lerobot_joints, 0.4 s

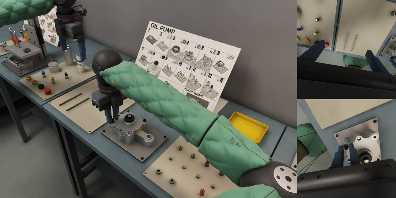R joints 88 23 -81 113 -89 98 8, 628 76 856, 0 0 -100, 99 -13 0, 16. L joints 98 62 -78 110 100 -107 50, 698 361 983, -1 0 -100, 0 -100 0, 110. Torso joints 454. Base. Camera 251 -380 1388, 62 50 -61, 64 -77 3
{"right_j1.pos": 88.3, "right_j2.pos": 23.1, "right_j3.pos": -80.5, "right_j4.pos": 113.3, "right_j5.pos": -88.7, "right_j6.pos": 98.4, "right_j7.pos": 7.7, "right_grip.pos": 14, "left_j1.pos": 97.9, "left_j2.pos": 61.5, "left_j3.pos": -78.0, "left_j4.pos": 110.0, "left_j5.pos": 100.0, "left_j6.pos": -106.5, "left_j7.pos": 50.4, "left_grip.pos": 100, "t1.pos": 453.9, "forward.pos": 0.0, "left.pos": 0.0, "turn_left.pos": 0.0}

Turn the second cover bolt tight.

{"right_j1.pos": 87.9, "right_j2.pos": 23.0, "right_j3.pos": -80.2, "right_j4.pos": 113.2, "right_j5.pos": -88.8, "right_j6.pos": 98.7, "right_j7.pos": -21.8, "right_grip.pos": 14, "left_j1.pos": 97.9, "left_j2.pos": 61.5, "left_j3.pos": -78.0, "left_j4.pos": 110.0, "left_j5.pos": 100.0, "left_j6.pos": -106.5, "left_j7.pos": 50.4, "left_grip.pos": 100, "t1.pos": 453.9, "forward.pos": 0.0, "left.pos": 0.0, "turn_left.pos": 0.0}
